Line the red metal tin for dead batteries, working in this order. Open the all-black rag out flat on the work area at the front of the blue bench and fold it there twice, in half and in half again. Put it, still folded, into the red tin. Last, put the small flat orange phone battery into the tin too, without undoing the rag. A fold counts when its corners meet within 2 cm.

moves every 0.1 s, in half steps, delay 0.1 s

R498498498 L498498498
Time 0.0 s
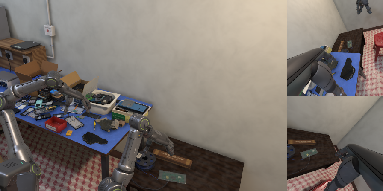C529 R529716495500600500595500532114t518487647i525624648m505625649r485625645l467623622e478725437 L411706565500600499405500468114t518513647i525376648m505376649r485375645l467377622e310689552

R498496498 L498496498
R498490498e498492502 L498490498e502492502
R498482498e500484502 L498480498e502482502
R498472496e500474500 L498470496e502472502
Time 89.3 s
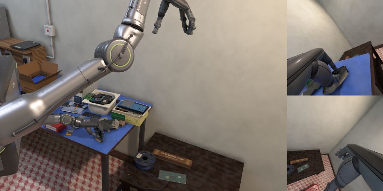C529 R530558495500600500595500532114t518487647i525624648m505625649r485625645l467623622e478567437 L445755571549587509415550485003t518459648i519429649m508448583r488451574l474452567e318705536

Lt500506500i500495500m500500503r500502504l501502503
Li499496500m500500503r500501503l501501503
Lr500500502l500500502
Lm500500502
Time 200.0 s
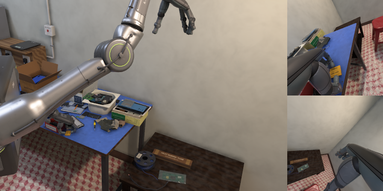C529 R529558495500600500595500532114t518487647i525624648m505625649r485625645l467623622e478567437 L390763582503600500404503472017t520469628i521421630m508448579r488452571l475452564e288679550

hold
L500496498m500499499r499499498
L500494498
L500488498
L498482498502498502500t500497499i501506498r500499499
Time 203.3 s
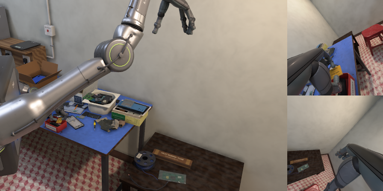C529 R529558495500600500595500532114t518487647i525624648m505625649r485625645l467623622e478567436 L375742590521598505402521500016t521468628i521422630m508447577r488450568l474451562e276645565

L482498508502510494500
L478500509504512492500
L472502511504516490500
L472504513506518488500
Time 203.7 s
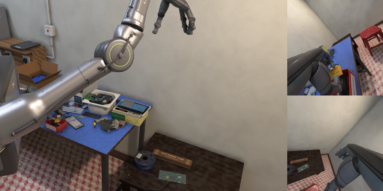C529 R530558495500600500595500532114t518487647i525624648m505625649r485625645l467623622e478567436 L372743592525597506403524507016t520468628i521422630m508447577r488450568l474451562e276643565

L478512511504514490500
L488520506
hold
L498508498
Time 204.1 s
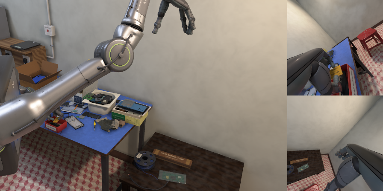C529 R529558495500600500595500532114t518487647i525624648m505625649r485625645l467623622e478567436 L369746594530595506406529515016t520468628i521422630m508447577r488450568l474451562e275646564

hold
hold
hold
L498508500
L496520502
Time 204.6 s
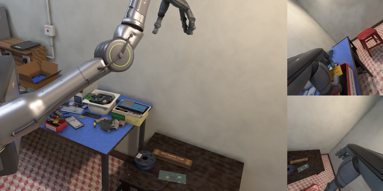C529 R530558495500600500595500532114t518487647i525624648m505625649r485625645l467623622e478567436 L369746594530595506405529515016t520468628i521422630m508447577r488450568l474451562e275648563

L496526502
L496528500
L498524498
L498520498
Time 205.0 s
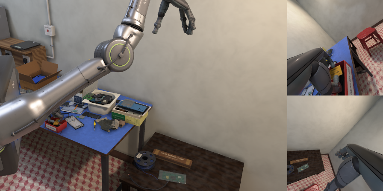C529 R530558495500600500595500532114t518487647i525624648m505625649r485625645l467623622e478567436 L369751594530595506406529515016t520468628i521422630m508447577r488450568l474451562e276652561

L498514498
L498510498
hold
hold
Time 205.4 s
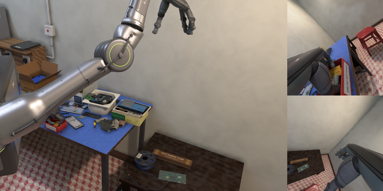C529 R529558495500600500595500532114t518487647i525624648m505625649r485625645l467623622e478567436 L369754594530595506405529515016t520468628i521422630m508447577r488450568l474451562e277656560

L498498498
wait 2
L498500498t499498499i500503499
L498500498500500498500t500501500i500501500
Li500499500
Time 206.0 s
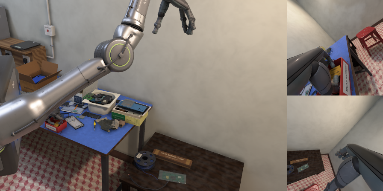C529 R530558495500600500595500532114t518487647i525624648m505625649r485625645l467623622e478567436 L368755594530595506405529515016t520468629i521422630m508447577r488450568l474451562e277657560

L498498500
Lt500501500i500498500
Lt499504500i499495500m500501505r500501505l500501504
Lm500500507
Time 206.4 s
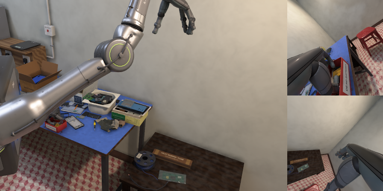C529 R529558495500600500595500532114t518487647i525624648m505625649r485625645l467623622e478567436 L368755594531595506406530515018t520470628i521421630m508447577r488450568l474451562e277657559

Lt500502500m500500507r500501503
Li500499499m500500506r500500502l500500502
Lm500501504r500500502l500500502
Lm500501503
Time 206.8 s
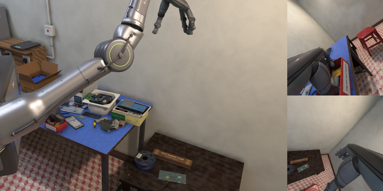C529 R529558495500600500595500532114t518487647i525624648m505625649r485625645l467623622e478567436 L368755594531595506406530515023t520473628i520417630m508448586r488451573l474452566e277657559

Lr500500502l501500502
Lr500500502l501500502
Lr500500502
Lr500500502l500500502
Ll500501501
Lr500501502
Ll501501501
L500488498
L500472496
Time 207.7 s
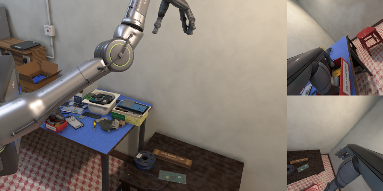C529 R529558495500600500595500532114t518487647i525624648m505625649r485625645l467623622e478567436 L368755594531595506406530515022t520473628i520417629m508449588r488452578l475454571e277657559

L500458496
L500448496
L500442494500498504500t499503500i499496500
L502432492500498512500t499506503i499493503
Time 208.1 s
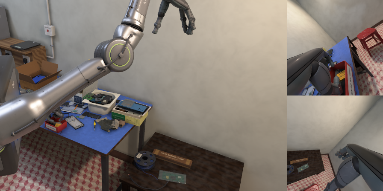C529 R529558495500600500595500532114t518487647i525624648m505625649r485625645l467623622e478567436 L369748594531595506406529515022t520473628i520416629m508449588r488452579l475454571e276651562

L504424488497498520500t498509508i499493507
L506416486495498526500t498507509i499493509
L506418484493496528500t496504506
L506434486495496524500t499502502
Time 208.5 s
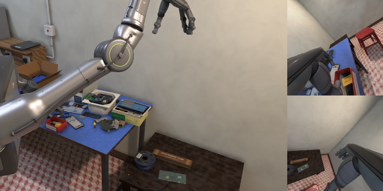C529 R529558495500600500595500532114t518487647i525624648m505625649r485625645l467623622e478567436 L369735593518598504402518513037t518482637i518407638m508449588r488452579l475454571e277632571

L504452488496498518500t500501501
L502464490498500512500
L500466492498500510500t501500500
L500468492498498510500
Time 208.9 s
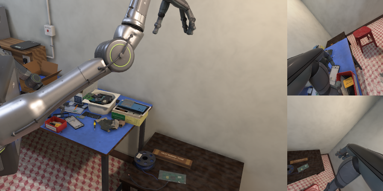C529 R530558495500600500595500532114t518487647i525624648m505625649r485625645l467623622e478567436 L369726591506600502401506511038t517483638i518406639m508449588r488452579l475454571e287611582

L502466492498498510500
L500470492498498510500
L498478494498500508500e539456521
hold
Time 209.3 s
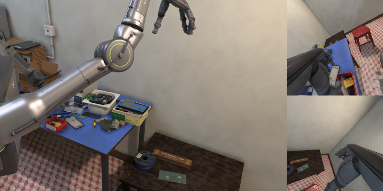C529 R530558495500600500595500532114t518487647i525624648m505625649r485625645l467623622e478567436 L370722590501600501400501510038t518483638i518406639m508449588r488452579l475454571e293603586

hold
hold
hold
hold
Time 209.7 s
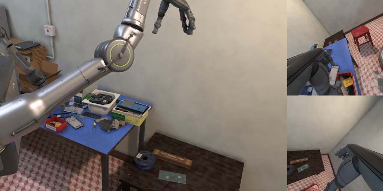C529 R529558495500600500595500532114t518487647i525624648m505625649r485625645l467623622e478567436 L370722590500600500401500510038t518483638i518406639m508449588r488452579l475454571e296600587

hold
hold
hold
hold
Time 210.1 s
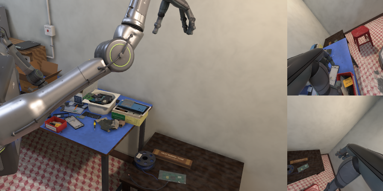C529 R530558495500600500595500532114t518487647i525624648m505625649r485625645l467623622e478567436 L370722590500600500401500510038t518483638i518406639m508449588r488452579l475454571e296600587

hold
hold
hold
hold
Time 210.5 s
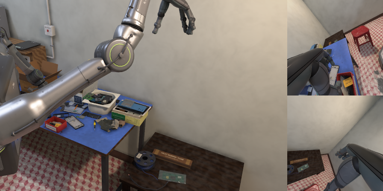C529 R529558495500600500595500532114t518487647i525624648m505625649r485625645l467623622e478567436 L370722590500600500401500510038t518483638i518406639m508449588r488452579l475454571e296600587

hold
hold
hold
hold
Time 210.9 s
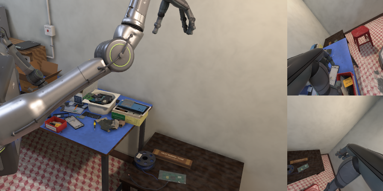C529 R530558495500600500595500532114t518487647i525624648m505625649r485625645l467623622e478567436 L370722590500600500401500510038t518483638i518406639m508449588r488452579l475454571e296600587

done
